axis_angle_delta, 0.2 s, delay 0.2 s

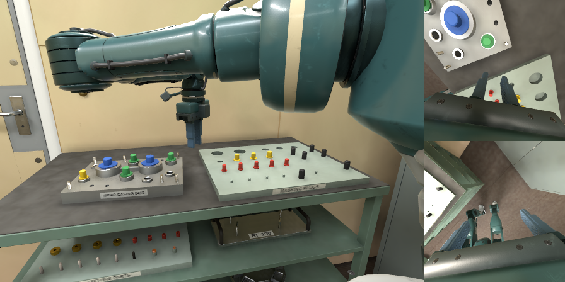R 341 -187 248, 0 0 -100, 0 -100 0, 110. L 309 479 99, 0 0 -100, 99 -11 0, 28. Base. Camera -270 210 292, 90 33 -29, 34 -94 -1

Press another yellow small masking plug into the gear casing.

right position: 0.0 0.0 0.0
left position: 6.4 -7.3 -0.5; rotation: -0.80 -0.58 -0.15 0.3
base: 0.0 0.0 0.0
